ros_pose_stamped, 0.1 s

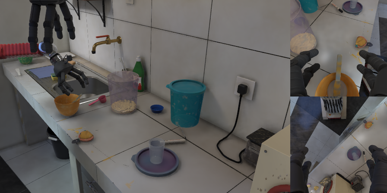R 464 81 505, 0 0 -100, 0 100 0, 126, tips 18 -74 147, 18 74 147, -18 74 147, -18 -74 147. L 315 553 167, 64 -27 -71, -40 -92 -1, 88, tips 18 52 147, 18 -52 146, -18 -51 147, -18 52 147. Camera 771 -553 654, -10 90 -42, 99 12 1
right_pose: {position: {x: 0.4640, y: 0.0806, z: 0.5047}, orientation: {x: 0.001, y: -1.000, z: 0.000, w: 0.001}}
right_gripper: {position: 0.1261}
right_thumb: {thumb_x: 0.0184, thumb_y: -0.0738, thumb_z: 0.1467}
right_index: {index_x: 0.0184, index_y: 0.0736, index_z: 0.1467}
right_middle: {middle_x: -0.0184, middle_y: 0.0736, middle_z: 0.1467}
right_ring: {ring_x: -0.0184, ring_y: -0.0736, ring_z: 0.1467}
left_pose: {position: {x: 0.3149, y: 0.5534, z: 0.1673}, orientation: {x: 0.906, y: -0.189, z: 0.371, w: 0.074}}
left_gripper: {position: 0.0875}
left_thumb: {thumb_x: 0.0184, thumb_y: 0.0519, thumb_z: 0.1466}
left_index: {index_x: 0.0184, index_y: -0.0516, index_z: 0.1463}
left_middle: {middle_x: -0.0184, middle_y: -0.0514, middle_z: 0.1468}
left_ring: {ring_x: -0.0184, ring_y: 0.0516, ring_z: 0.1465}

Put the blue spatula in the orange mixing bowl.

right_pose: {position: {x: 0.4640, y: 0.0807, z: 0.5046}, orientation: {x: 0.000, y: -1.000, z: 0.000, w: 0.000}}
left_pose: {position: {x: 0.3149, y: 0.5514, z: 0.1945}, orientation: {x: 0.909, y: -0.188, z: 0.365, w: 0.074}}
left_gripper: {position: 0.1072}
left_thumb: {thumb_x: 0.0184, thumb_y: 0.0629, thumb_z: 0.1466}
left_index: {index_x: 0.0184, index_y: -0.0632, index_z: 0.1464}
left_middle: {middle_x: -0.0184, middle_y: -0.0634, middle_z: 0.1467}
left_ring: {ring_x: -0.0184, ring_y: 0.0631, ring_z: 0.1465}
